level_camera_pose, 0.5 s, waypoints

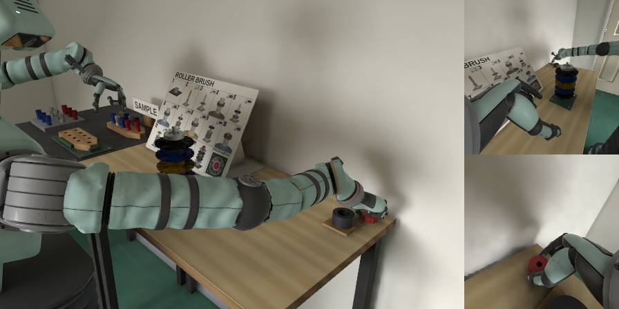R 353 524 838, 21 82 54, 93 0 -37, 20, tips 13 16 104, 13 60 105, 5 37 55. L -347 316 1065, 10 77 -63, -99 0 -16, 41, tips 12 -2 104, 12 -76 106, 5 -37 62. Base. Camera 537, 0 39 92, 100 0 0
R588631459521582554593500463020t500500500i500500500m500500500 L413579516510577437401500484041t500500500i500500500m500500500 B500500500

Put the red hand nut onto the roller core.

R587626460520582554594500465005t501516497i502484496m500501498 Lt500499500m500500499
